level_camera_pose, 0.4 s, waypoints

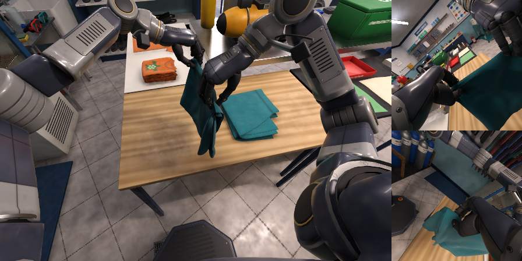R 52 297 313, -7 100 -2, -96 -7 -26, 2, tips 17 45 121, 21 62 125, 5 60 125, -13 58 122, -28 57 109. L -9 298 495, 33 94 9, -91 34 -24, 2, tips 18 -44 122, 22 -61 126, 4 -60 125, -13 -55 122, -27 -56 109. Base. Camera 1443, -1 80 60, 100 1 0
R513574328493600498404493474002t500500500i500500500m500500500r500500500l500500500 L498575374533594509409534476002t500500500i500500500m500500500r500500500l500500500 B500500500

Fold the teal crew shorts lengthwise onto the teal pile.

R523572329492600498404492473000t501519491i499484494m500493497r500498499 L507572375535593510411537475000t501478489i498519493m500508496r500501500l500499500
